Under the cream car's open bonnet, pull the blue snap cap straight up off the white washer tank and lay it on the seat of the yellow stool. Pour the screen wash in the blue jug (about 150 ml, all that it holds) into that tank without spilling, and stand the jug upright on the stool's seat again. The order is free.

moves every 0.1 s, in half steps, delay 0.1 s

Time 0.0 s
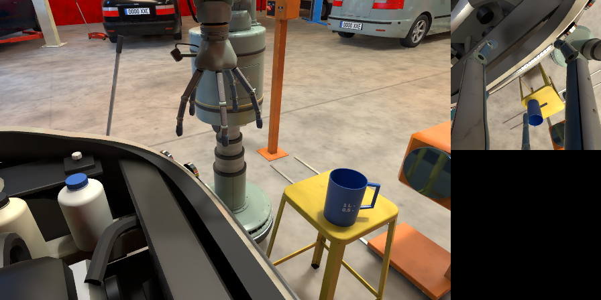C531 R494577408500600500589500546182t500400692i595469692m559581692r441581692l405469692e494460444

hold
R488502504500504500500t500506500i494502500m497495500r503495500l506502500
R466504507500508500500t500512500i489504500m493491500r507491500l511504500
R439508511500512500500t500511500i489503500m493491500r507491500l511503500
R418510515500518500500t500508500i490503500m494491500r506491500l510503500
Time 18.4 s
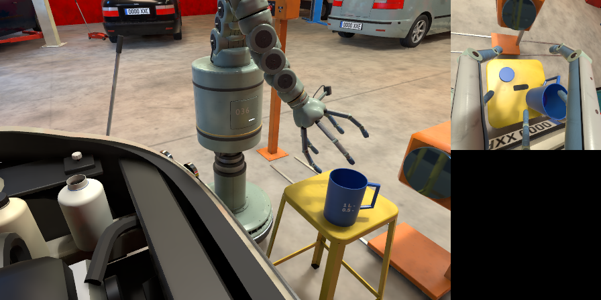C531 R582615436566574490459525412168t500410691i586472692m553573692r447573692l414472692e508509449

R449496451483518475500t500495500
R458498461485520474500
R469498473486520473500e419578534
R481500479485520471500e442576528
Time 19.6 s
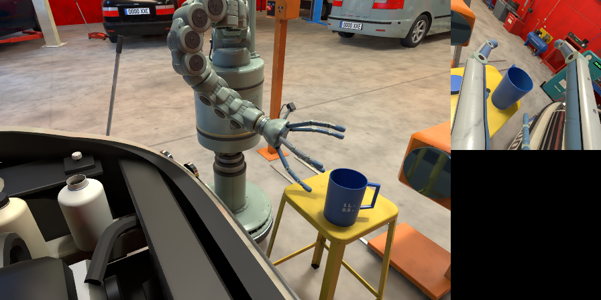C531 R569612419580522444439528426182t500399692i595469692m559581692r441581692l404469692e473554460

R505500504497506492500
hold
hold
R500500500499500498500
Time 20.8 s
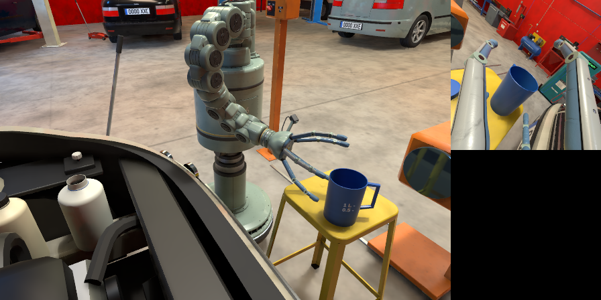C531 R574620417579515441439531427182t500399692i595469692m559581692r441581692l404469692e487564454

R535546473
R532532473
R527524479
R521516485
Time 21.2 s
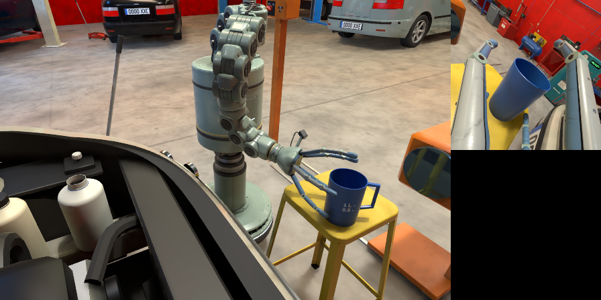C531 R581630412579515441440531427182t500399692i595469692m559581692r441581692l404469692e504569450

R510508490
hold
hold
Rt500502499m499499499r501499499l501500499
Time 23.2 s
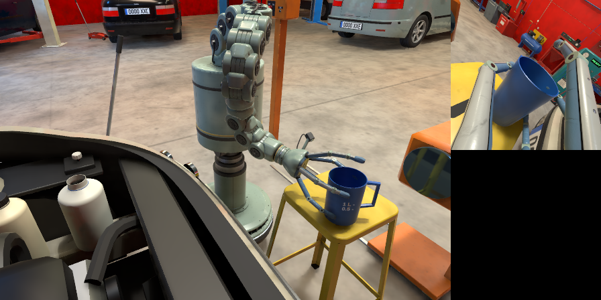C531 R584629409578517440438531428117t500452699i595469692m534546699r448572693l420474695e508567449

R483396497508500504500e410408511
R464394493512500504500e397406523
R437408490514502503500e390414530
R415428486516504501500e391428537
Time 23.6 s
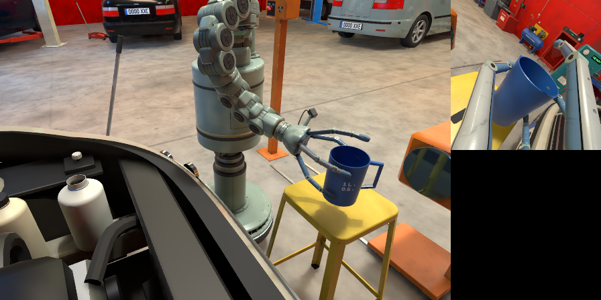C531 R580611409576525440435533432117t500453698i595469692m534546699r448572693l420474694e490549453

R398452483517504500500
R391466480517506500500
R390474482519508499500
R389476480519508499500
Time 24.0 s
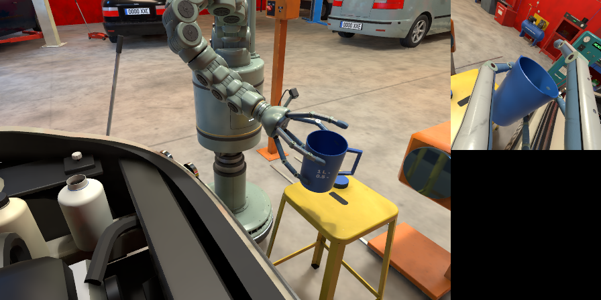C531 R560599406573533440432541439116t500453698i595469692m534547699r448572694l420474694e469534461

R387480481517510500500
R388480483517510500500
R389478487519512499500
R388482493519514499500
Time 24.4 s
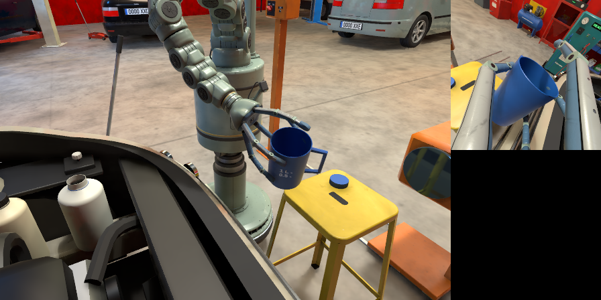C531 R537595402569541440428548450116t500453698i595469692m534547699r448572694l420474694e457520466

R388486500518514497500
R386488504516516499500
R388490507516518499500e472458522
R391492515515520497500e471464528
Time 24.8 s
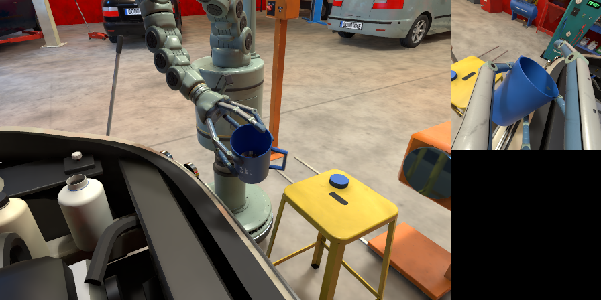C531 R513592402563548439424555464116t500453698i595469692m534547699r448572694l420474694e450508470

R393498521515522497500e467476533
R391500525512522496500e463480541
R393500528512522496500
R394502533512524496500
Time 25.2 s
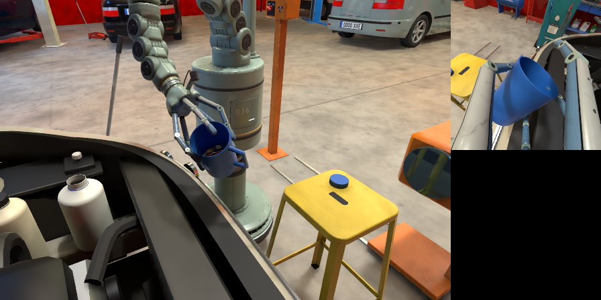C531 R489592406555553435422559482116t500453698i595469692m534547699r448572694l420474694e443502477

R397504538509526496500
R398508542509528496500
R400510545509528496500
R401512547509528496500
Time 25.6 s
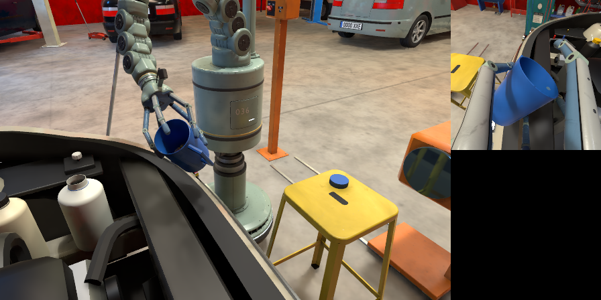C531 R467593413544556430422563501116t500454698i595469692m534547699r448572694l421474694e434501488

R402512549509528496500e469500551
R405514549508528497500e474500550
R406514551507528495500
R404514552508528494500
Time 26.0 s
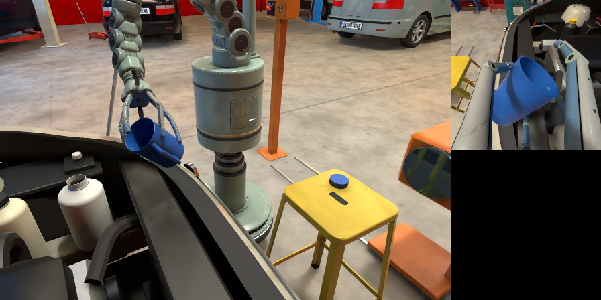C531 R445596423531559425426565520116t500454698i595469692m534547699r448572694l421474694e427501500

R403514550509530496500
R405512549509530496500
R407514545508530494500
R410520538508532494500
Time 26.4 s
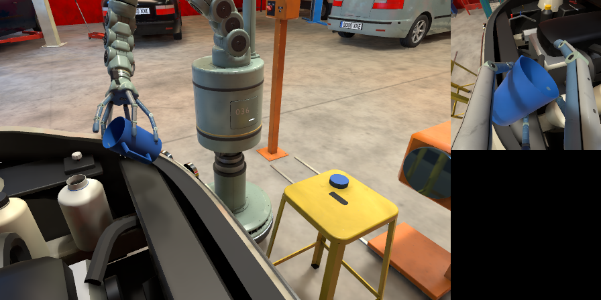C531 R424600433518562424435566539116t500454698i595469692m534547699r448572694l421474694e421502510

R422524525509536492500
R440530508508538490500
R457534491506538488500
R469536480507536485500
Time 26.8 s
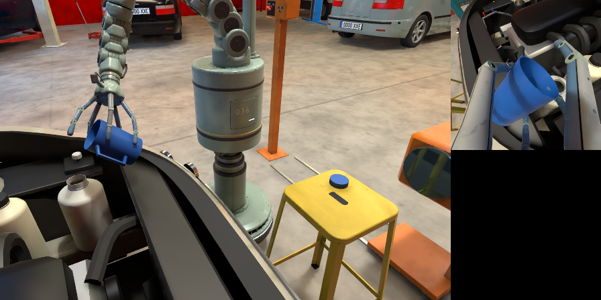C531 R406605439503565424451567556116t500454698i595469692m534547699r448572694l421474694e418506515

R477536477507536485500
R483536473505534487500e508522470
R492532474505528489500
R493526476505524489500
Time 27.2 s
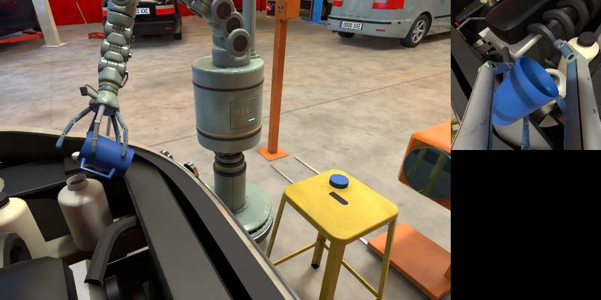C531 R399613435491568428474569568116t500454698i595469692m534547699r448572694l421474694e418512511

R495518482504520492500
R497512485501514494500
R499508491501508497500
R499504498502504499500
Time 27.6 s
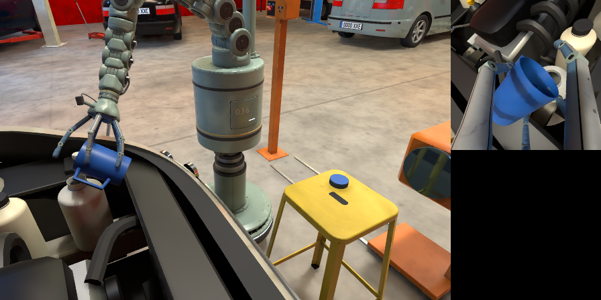C531 R398618431485570431488568572116t500454698i595469692m534547699r448572694l421474694e419515507

hold
hold
hold
hold
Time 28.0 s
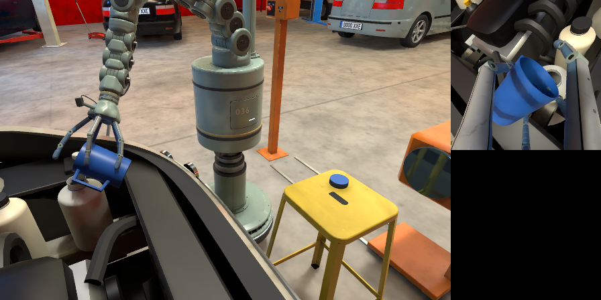C531 R397619430484571431490568573116t500454698i595469692m534547699r448572694l421474694e420516506

hold
hold
hold
hold
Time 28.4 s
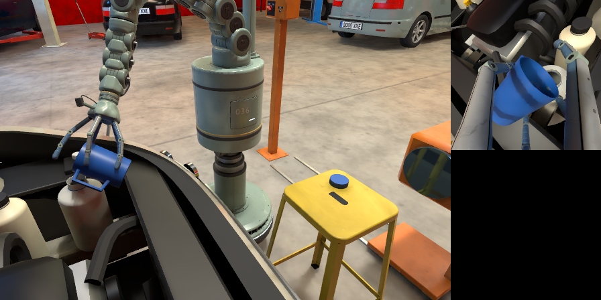C531 R397619430484571431490568573116t500454698i595469692m534547699r448572694l421474694e420516506

hold
hold
hold
hold
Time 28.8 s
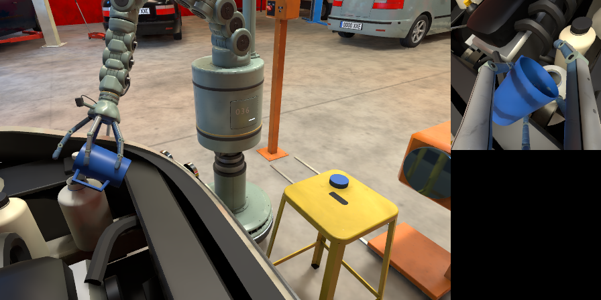C531 R397619430484571431490568573116t500454698i595469692m534547699r448572694l421474694e420516506

R500498500501500497500
R497500499501500494500
R494502499502498492500
R491506501501498487500
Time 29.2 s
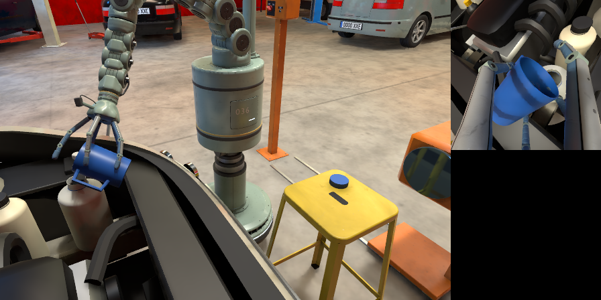C531 R397618430486571432491568573116t500454698i595469692m534547699r448572694l421474694e419515505

R494508499500498483500
R497510499502498482500
R498508497500498483500
R494506499500498486500
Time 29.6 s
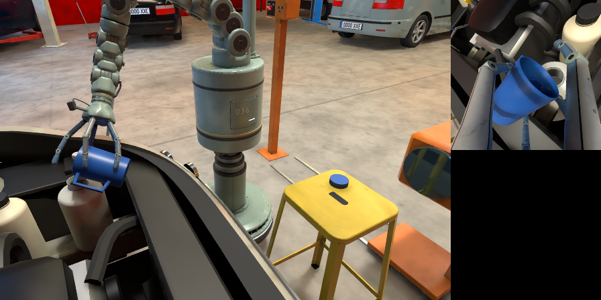C531 R397621430495573432497568574116t500454698i595469692m534547699r448572694l421474694e416515498

R497506499501500487500
R496506501500500490500
R496506501499500491500
R497504502500500493500
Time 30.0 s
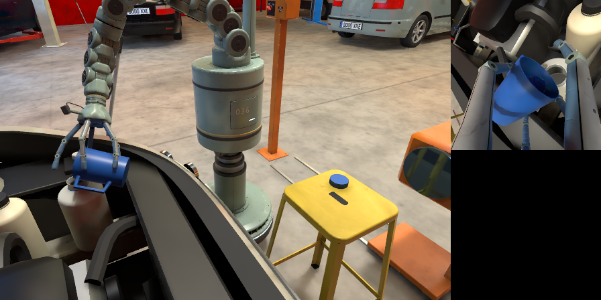C531 R396622429502574433502567574116t500455698i595469692m534547699r448572694l421474694e414517496

R498498501500502493500
R497496499
R496496501499500496500
R497498499499500496500
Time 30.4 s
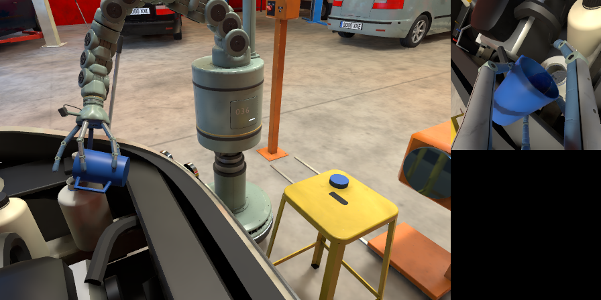C531 R396623430506574433506567574116t500455698i595469692m534547699r448572694l421474694e413519497

R496498501501500494500
hold
R498498501499500496500
hold
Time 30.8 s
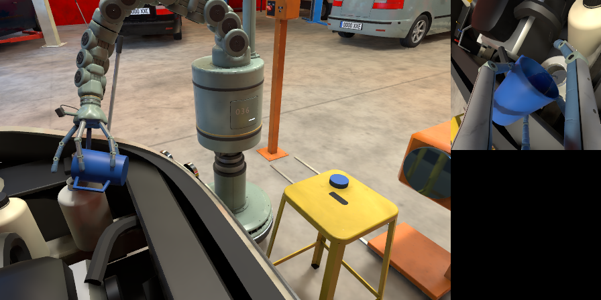C531 R395622429508574433507566574116t500455698i595469692m534547699r448572694l421474694e412519497

R498498501499500496500
hold
R500498500501500497500
R500498500501500497500
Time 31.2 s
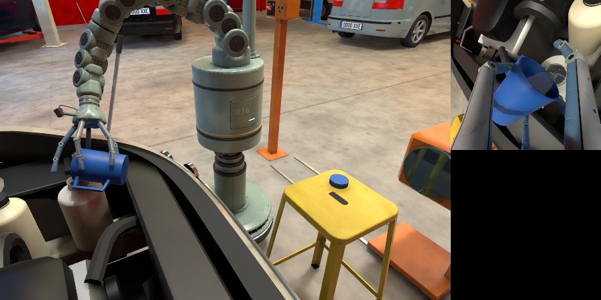C531 R395622430510574433509566574116t500455698i595469692m534547699r448572694l421474694e411520497

R498498501499500496500
hold
R497498499501500497500
hold
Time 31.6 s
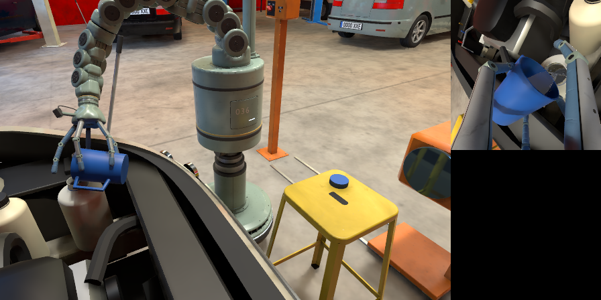C531 R395622430512573433511566574116t500455698i595469692m534547699r448572694l421474694e410520497

R498498501501500497500
hold
R498500501501502497500
hold
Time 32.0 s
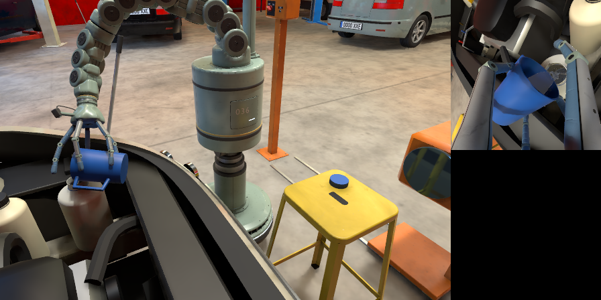C531 R395622430513573433511566575116t500455698i595469692m534547699r448572694l421474694e410520497

R500498500501500497500
hold
R498498501499500498500
R498500501499500498500
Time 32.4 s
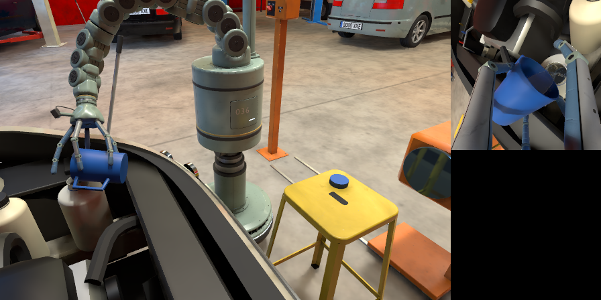C531 R395622430514574434512565575116t500455698i595469692m534547699r448572694l421474694e409521497

R498498501501500497500
R500498500501500497500
hold
R497498499499500496500
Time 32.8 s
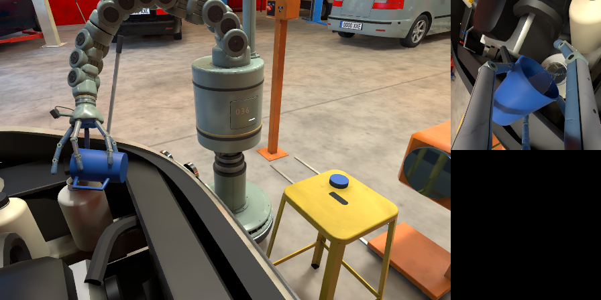C531 R395622430515573434513565575116t500455698i595469692m534547699r448572694l421474694e409521498

hold
hold
R500498500499500498500
hold
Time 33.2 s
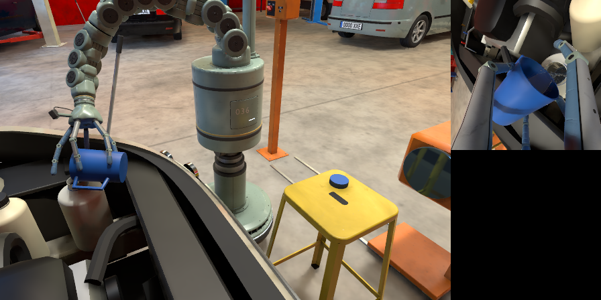C531 R394622430516573433515565575116t500455698i595469692m534547699r448571694l421474694e408522498

R498498501501500497500
hold
R497498499501500497500
hold
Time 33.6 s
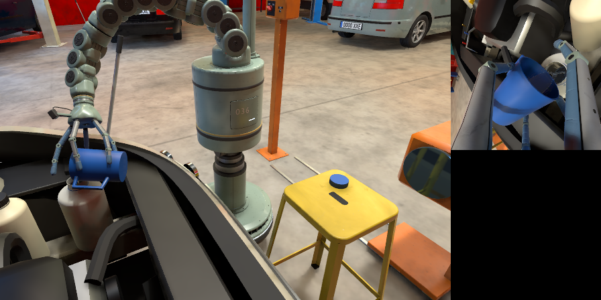C531 R394621430517573433515565575116t500455698i595469692m534547699r448571694l421474694e408522498

R500500500501500497500
R501500502
hold
R498500501499500498500
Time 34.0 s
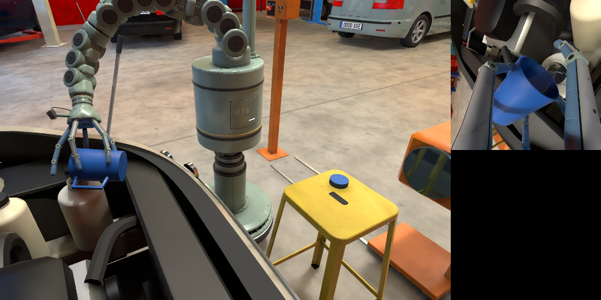C531 R394621430518573434516564575116t500455698i595469692m534547699r448571694l421474694e407523499

R497500499499500496500
hold
R500498500
R500498500501500497500
